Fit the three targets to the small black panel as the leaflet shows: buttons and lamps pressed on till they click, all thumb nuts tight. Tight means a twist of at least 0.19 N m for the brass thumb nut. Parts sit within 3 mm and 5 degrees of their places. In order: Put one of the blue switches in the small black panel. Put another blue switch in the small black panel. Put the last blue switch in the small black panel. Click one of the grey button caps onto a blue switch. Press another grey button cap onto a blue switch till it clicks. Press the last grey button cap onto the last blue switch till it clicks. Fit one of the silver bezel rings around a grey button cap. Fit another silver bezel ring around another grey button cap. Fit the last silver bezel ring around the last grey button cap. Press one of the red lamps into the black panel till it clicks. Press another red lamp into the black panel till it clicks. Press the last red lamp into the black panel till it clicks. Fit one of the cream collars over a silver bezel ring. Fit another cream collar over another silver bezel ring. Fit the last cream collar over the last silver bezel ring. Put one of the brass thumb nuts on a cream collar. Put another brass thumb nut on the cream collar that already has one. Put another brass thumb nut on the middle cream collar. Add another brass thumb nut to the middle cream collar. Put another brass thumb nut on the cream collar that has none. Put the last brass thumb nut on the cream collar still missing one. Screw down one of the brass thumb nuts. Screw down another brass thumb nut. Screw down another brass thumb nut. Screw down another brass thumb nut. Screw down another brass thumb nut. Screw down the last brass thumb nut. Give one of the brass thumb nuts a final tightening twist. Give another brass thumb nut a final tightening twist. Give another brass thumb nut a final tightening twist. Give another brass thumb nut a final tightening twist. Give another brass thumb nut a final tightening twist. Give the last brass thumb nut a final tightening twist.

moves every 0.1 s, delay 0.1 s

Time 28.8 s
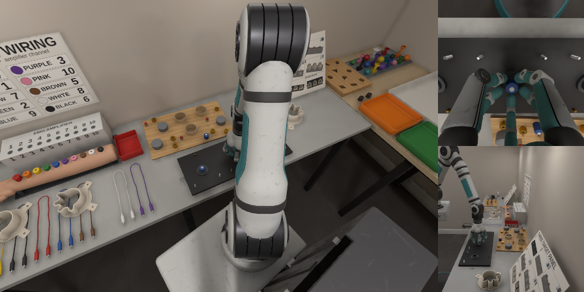C553 R520694387500600499412500548033t500475646i523492647m514520647r486520647l477493647e520543334 E463554

R483480512500504500500
R470486523500507500500
R463494530500509500500
R462498531500510500500
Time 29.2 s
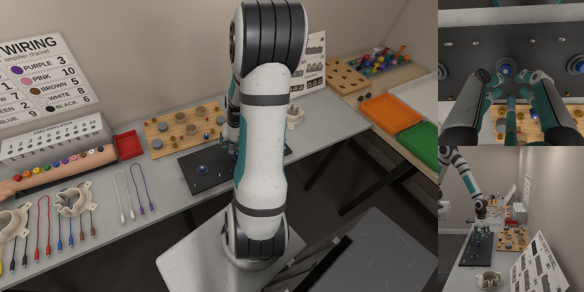C553 R511687394500600500416500554033t500475646i523492647m514520647r486520647l477493647e515544334 E463554

R462499530500510500500
R463499529500510501500
R466499527501509501500
R470499523501508501500
